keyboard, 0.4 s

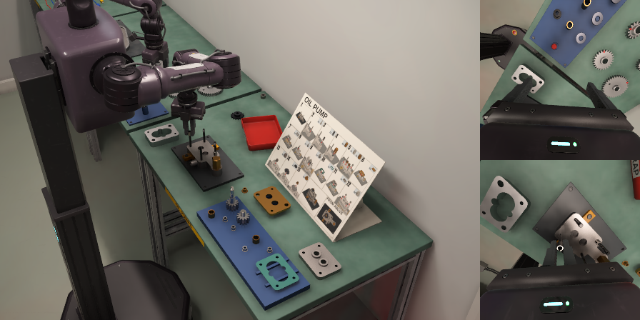R -182 1169 1586, 0 100 0, 98 0 -21, 12. L -317 1085 1838, 0 100 0, 43 0 91, 110. Base. Camera 1256, 0 63 77, 100 0 0

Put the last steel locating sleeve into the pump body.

R> f10 w1 x12
